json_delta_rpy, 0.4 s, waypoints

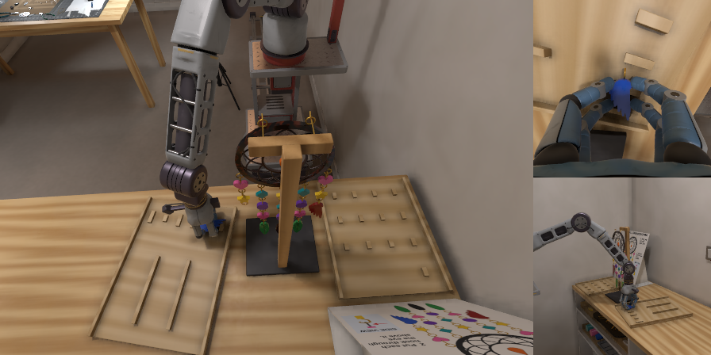R 816 -276 828, 1 0 -100, -99 -12 0, 21, tips 19 -18 146, 18 20 146, -18 19 146, -18 -21 146. Base. Camera 1146 -105 1551, -56 1 -83, 6 100 -2

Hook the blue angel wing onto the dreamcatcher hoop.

{"arm": {"position": {"x": 0.0, "y": 0.0, "z": 7.4}, "grip": 0.05, "thumb": {"thumb_x": -0.1, "thumb_y": 3.5, "thumb_z": -1.1}, "index": {"index_x": 0.0, "index_y": -4.9, "index_z": -1.3}, "middle": {"middle_x": 0.0, "middle_y": -6.8, "middle_z": -2.3}, "ring": {"ring_x": 0.0, "ring_y": 7.8, "ring_z": -2.8}}, "base": {"forward": -0.2, "left": 0.0, "turn_left": 0.0}}
